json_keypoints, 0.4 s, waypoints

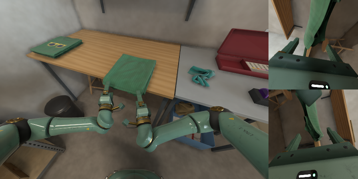R 516 -20 -9, 99 16 -1, 1 -1 100, 90. L 585 149 -13, 100 4 -1, -1 0 -100, 94. Base. Head 0 50. Camera 226 0 413, 64 0 -77, 0 -100 0
{"right": {"points": [397.3, -39.4, -8.6, 515.3, -19.6, -64.4, 516.1, -20.2, 45.7]}, "left": {"points": [465.5, 145.2, -12.0, 585.1, 149.6, -69.9, 585.8, 149.4, 44.4]}, "base": [0.0, 0.0, 0.000], "head": [0.000, 0.873]}

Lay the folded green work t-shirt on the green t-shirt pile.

{"right": {"points": [470.0, -39.5, -9.8, 588.5, -19.7, -64.6, 588.4, -20.3, 45.4]}, "left": {"points": [531.6, 137.5, -12.4, 651.2, 141.7, -70.1, 651.7, 141.8, 44.3]}}
